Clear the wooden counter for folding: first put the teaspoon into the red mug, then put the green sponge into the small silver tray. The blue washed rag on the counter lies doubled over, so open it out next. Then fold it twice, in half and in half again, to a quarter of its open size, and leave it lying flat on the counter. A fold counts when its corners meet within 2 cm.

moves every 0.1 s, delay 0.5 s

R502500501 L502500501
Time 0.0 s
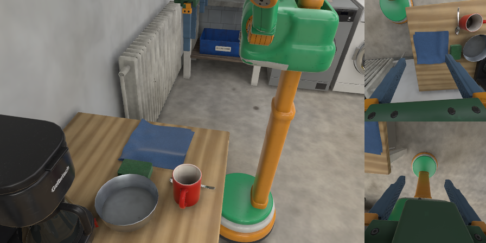C537 R517570525500600500520500598080e552526559 L503572443500600501481501402080e549534438

hold
L501499501501500501500
L500498501502500502500
L500498500503499504500
L499498500504499505500
L499497500505499506500e503510490
L498496500506498507500
R501500501 L497495500508498509500e504514487
L496494501510498510500e504517485
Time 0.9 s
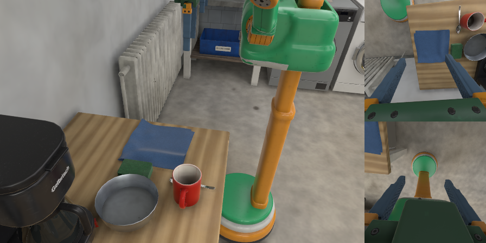C537 R517570525500600500520500598080e552526559 L502572443497600504481503402080e550535436

L495493500511498511500e503519485
L494492501512498512500e503520486
L494490501513497513500e502524486
L494488502515497514500e499528486
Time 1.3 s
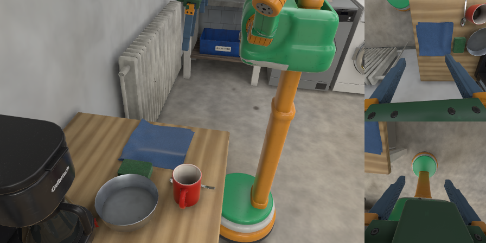C537 R517570525500600500520500598080e552526559 L500570443483597515483513402080e552539432

L493487502517498515500e497529488
L492485503518498516500e494531490
L492482503520498516500
L492480504521499516500
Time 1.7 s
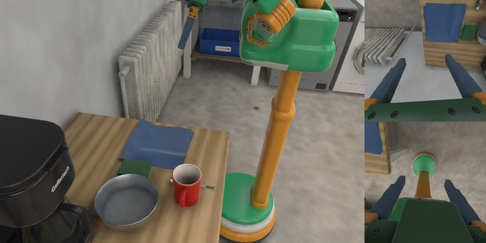C537 R517570525500600500520500598080e552526559 L497566442465588533483529406080e553549425

L493478505523500516500
L494476505525501516500
L494473505527502516500
L495471506528504515500e468526514
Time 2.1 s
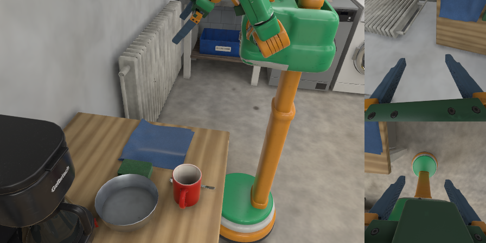C537 R517570525500600500520500598080e552526559 L494560443447567552477547415080e551562421

L497468508529507516500e462521520
L502463509528510520500e461517526
L512457506524510529500e463511530
L530451498519505548500e463505535
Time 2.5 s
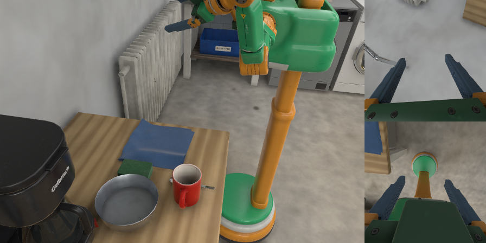C537 R517570525500600500520500598080e552526559 L490548445436523573459571442080e541577422

L551455484515492566500e469505535
L562472471512475572500e478503529
L565490465513462568500e484503525
L563506465516454561500e487504524
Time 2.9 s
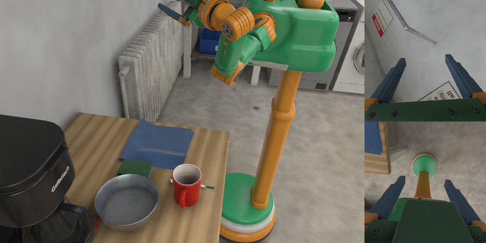C537 R516570525500600500520500598080e552526559 L493530447449469580426564478080e525584433

L559519467520447554500e489504523
L555529470526443546500e490502523
L555539465536441539500e489498527
L559550445555449533500e488488529
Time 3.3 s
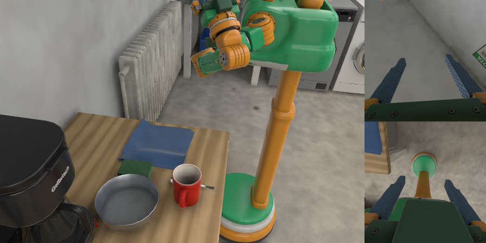C537 R517570525500600500520500598080e552526559 L518521433483417553418482446080e514586446

L555562419567475530500
L539575408564505534500
L517585414553522541500
L496592430545527547500e501457501
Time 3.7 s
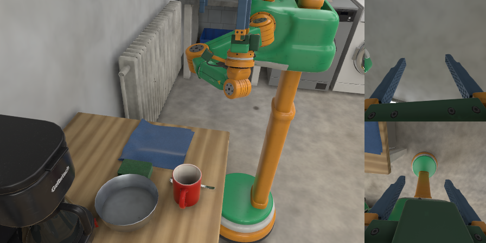C537 R517570525500600500520500598080e552526559 L541535417515401505501496400080e510587457

L480596451541524550500
L468595472540519551500
L462585492537512549500e511462494
L460573507535505548500e514466491
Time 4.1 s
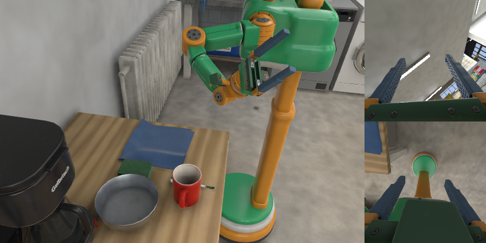C537 R517570525500600500520500598080e552526559 L553569380548451428474571434080e506574463

L463558515532499547500e517470485
L469544517530492546500
L478529516528486542500e521479476
L483518512526482540500e521485474
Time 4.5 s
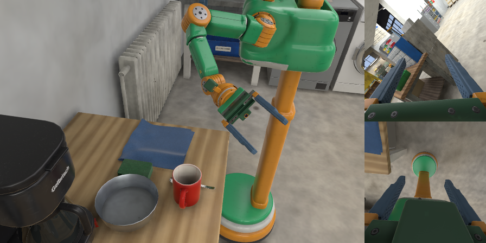C537 R517570525500600500520500598080e552526559 L538607370534531411415550484080e509557462

L489509509524479536500e521490473
L494503507522477533500e522494473
L497500507522476530500e522498474
L499497506521478526500e520502476
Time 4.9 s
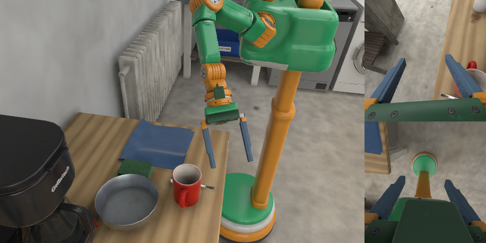C537 R517570525500600500520500598080e552526559 L524624376507579438402493480080e517546455

L501496507521480523500
L502495509520482519500
L503495510519484517500
L504495511518487514500
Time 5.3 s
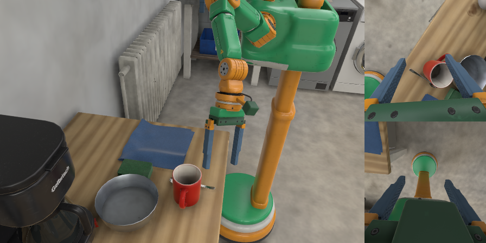C537 R517570525500600500520500598080e552526559 L521625379485592464423466446080e526543444

L504495512518488512500
L504495512517490510500
L504495511515492508500e508510490
L504496511513493506500
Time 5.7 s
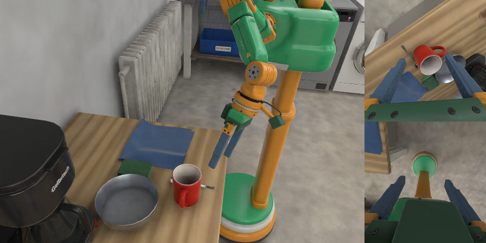C537 R517570525500600500520500598080e552526560 L522623382463592485453468418080e534544435

L503497510511495505500
L502497508509496504500
L503497507508497503500
L502498506506498502500
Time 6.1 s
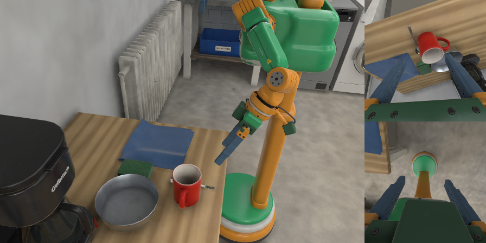C537 R517570525500600500520500598080e552526560 L523621387451587501471485406080e540547430

hold
L501499502
L501499502500500501500
hold
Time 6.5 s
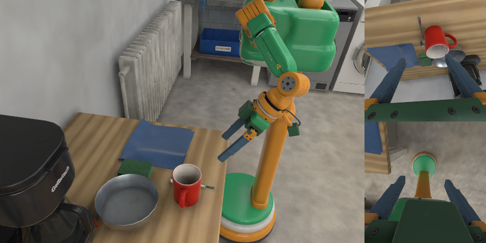C537 R517570525500600500520500598080e552526559 L524620390445583511478499402080e542549428

hold
hold
hold
L502500502
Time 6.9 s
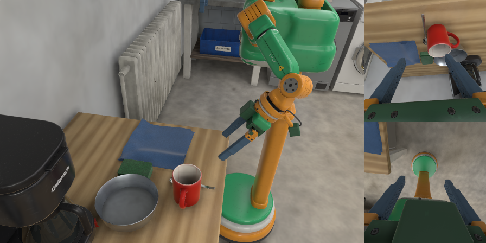C537 R517570525500600500520500598080e552526559 L524619391444582512479500402080e543549428

L502499502
hold
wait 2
R502502501 L501502501
R502509501e500508499 L501508501e499510499
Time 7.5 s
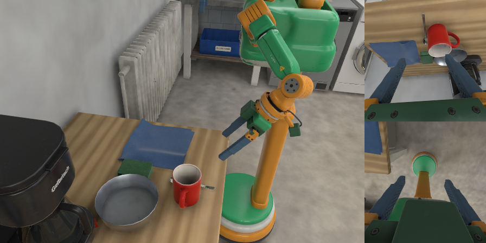C537 R517570525500600500520500598080e552526559 L524619391444582512479500402080e543549428

R501516501e500517498 L501516501e499518499
R501523501e499521499 L501523501e500523499
R501524501e499521500 L501524501e501523498
R501522502e500520500 L501521501e500521499
R501520502e500520499 L502519502e500520500
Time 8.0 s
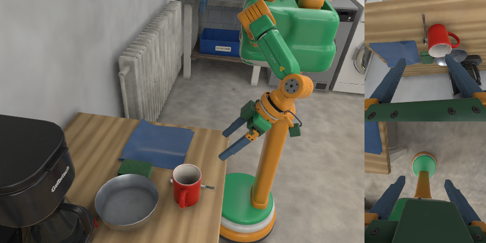C537 R517573525499600500520500598080e552527560 L524622391444582512479500402080e542551427

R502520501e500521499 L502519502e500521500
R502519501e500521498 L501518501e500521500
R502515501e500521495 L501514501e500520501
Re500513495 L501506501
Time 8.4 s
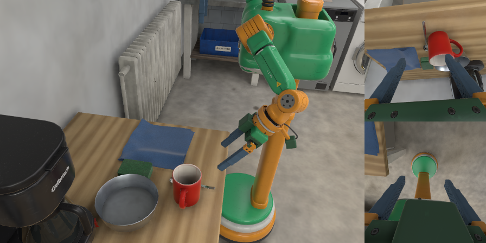C537 R517583525500600500520500598080e552536560 L524632391444582512479500402080e543560427

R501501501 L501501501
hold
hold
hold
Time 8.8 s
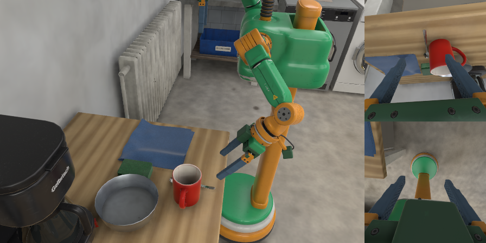C537 R517590525499600500520500598080e552544560 L525639391444582512479500402080e542569427

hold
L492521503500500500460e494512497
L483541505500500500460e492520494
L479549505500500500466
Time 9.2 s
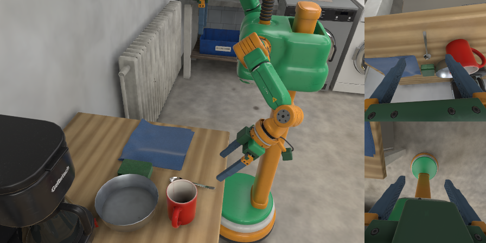C537 R517590525500600500520500598080e552545559 L525639391444582512479500402080e542569428

L481545504
L489532503
L497519502
L502499502500500500500
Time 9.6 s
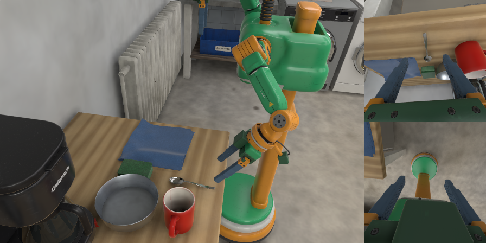C537 R517590525499600500520500598080e552546559 L519651392444582513478500402040e540574426

hold
hold
hold
hold
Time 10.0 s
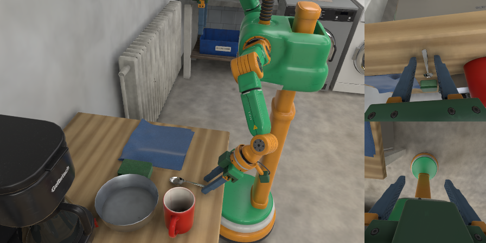C537 R517590525500600500520500598080e552545559 L515661393444582513478500402035e541579424

L501499501500500500497
L501500501
L501502501
hold
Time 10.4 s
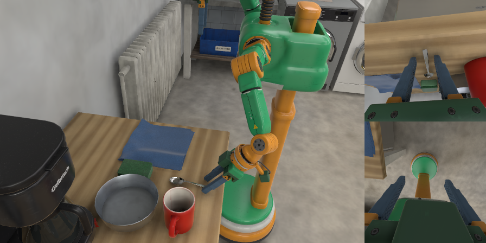C537 R517590525500600500520500598080e552545559 L515661393444582513478501402035e541580424

hold
L501501501500500500497
hold
L501501502500500500497
hold
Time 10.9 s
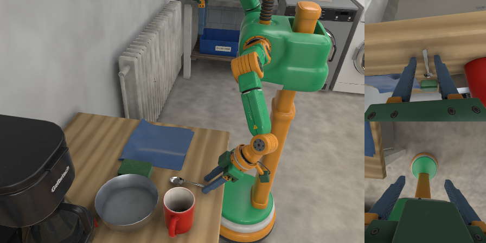C537 R517590525500600500520500598080e552545559 L515661393444582513478501402034e541580424

L501501502501500500497
hold
L501501503501500500497
hold
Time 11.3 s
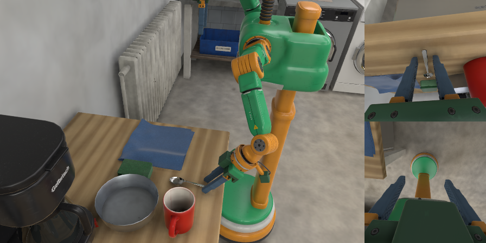C537 R517590525500600500520500598080e552545559 L515661393443582513478500402027e541580424

L501501503500500499497
hold
L501501503501500500497
hold
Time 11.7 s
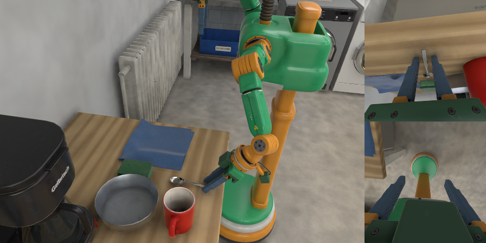C537 R517590525500600500520500598080e552545559 L515661392443581513478500402022e541580424

L501500503501500500497
L501488503
L501471502500500500497
L501461501
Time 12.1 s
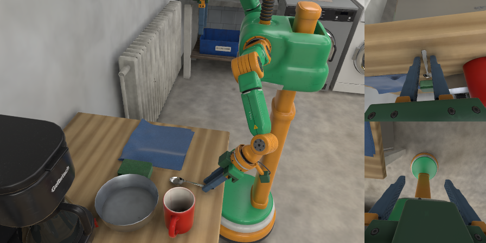C537 R517590525500600500520500598080e552545559 L515661392444582512478500402017e541580424

L501460501500500500497
L500474501
L500489501501501501497
hold
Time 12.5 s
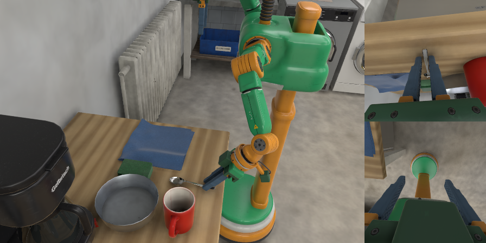C537 R517590524500600500520500598080e552545559 L515655393444582513478500402011e540576426

hold
L501513501500500500524
L501527501499499500500
L501533501
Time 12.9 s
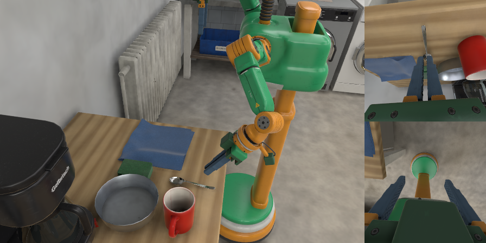C537 R517590525500600500520500598080e552545559 L515644393444582513478500402000e538571429

L501530500
L501522500
L501513501
L501505501
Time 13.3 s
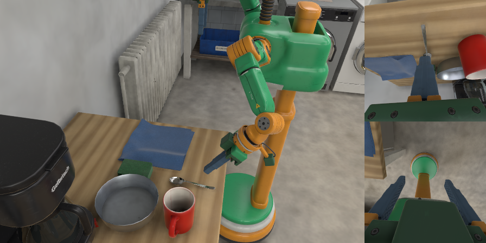C537 R517590525500600500520500598080e552545559 L515650393444582513478501402021e539574427

hold
hold
hold
L501500501499500500497
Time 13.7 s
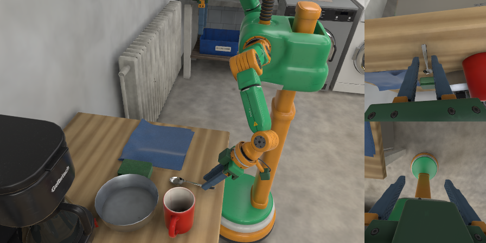C537 R517590524500600500520500598080e552545559 L515660393443581513478501402024e541580424

hold
L501499501500500500497
hold
L502500501500500500497
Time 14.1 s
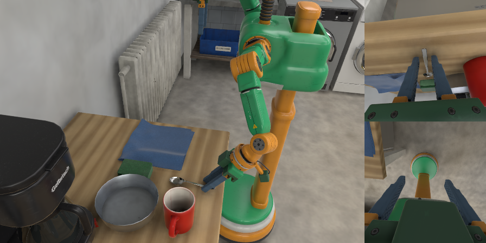C537 R517590525500600500520500598080e552545559 L515661393444582512478500402024e541580424

hold
L501499501500500500497
hold
L501499501500500500497
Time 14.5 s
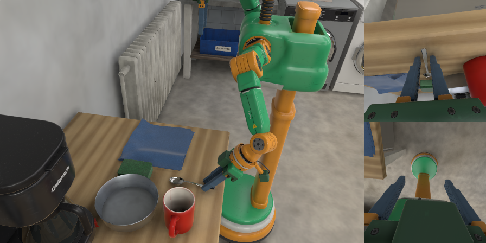C537 R517590525500600500520500598080e552545559 L515661393444582512478500402015e540580424

hold
L501500501500500500497
hold
hold
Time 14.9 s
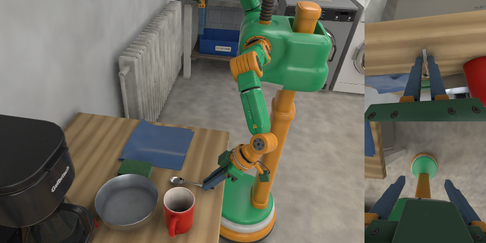C537 R517590525500600500520500598080e552545559 L515661393444582512478500402012e540580424

hold
L501483501
L501466501
L501459502
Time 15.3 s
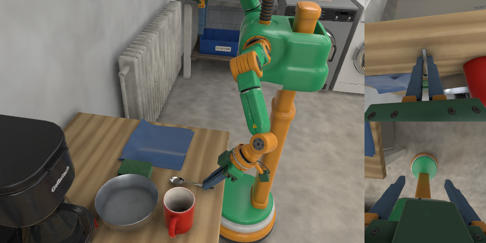C537 R517590525500600500520500598080e552545559 L515661393444582512478500402007e540580424

L501461502
L500476502
L500492501
hold
hold
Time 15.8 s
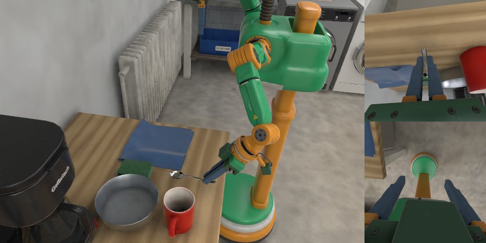C537 R517590525500600500520500598080e552545559 L515649393444582512479500402007e538573428

L500482504497502498500
L499466505493503495500
L499466501489505491500
L499472494487506489500
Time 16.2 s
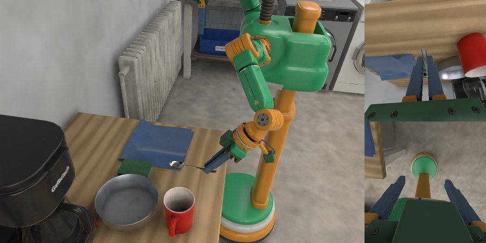C537 R517590524500600500520500598080e552545559 L515643392444582512479500402007e537571429

L500476490487506489500
L500477489487506489500
L500476489487507489500
L500476490486507489500
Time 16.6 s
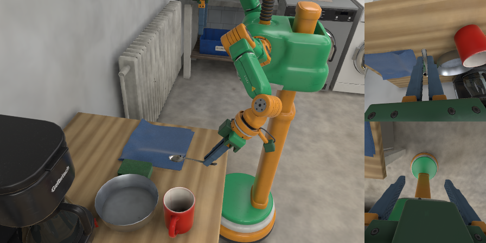C537 R517590525500600500520500598080e552545559 L514631393453588504473490404007e533564436

L500477489486506489500
L499478488486506489500
L498481486487506489500
L498484485487506490500
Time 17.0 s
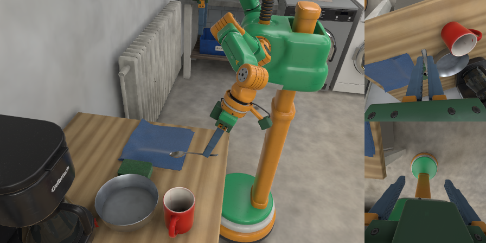C537 R517590524500600500520500598080e552545559 L513621388469595490461478411007e527561444

L498487483486507490500
L497489483486507489500
L496491482486506489500
L495492480486506490500
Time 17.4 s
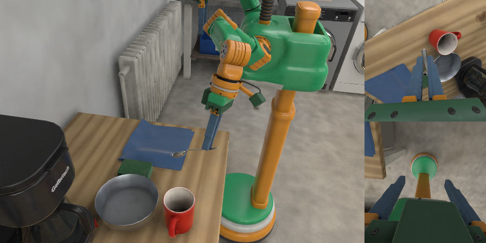C537 R517590525500600500520500598080e552545559 L512613382484595473449469420007e523561449

L495493479486506489500
L495495479486506489500
L494500480486506490500
L493506481487506490500
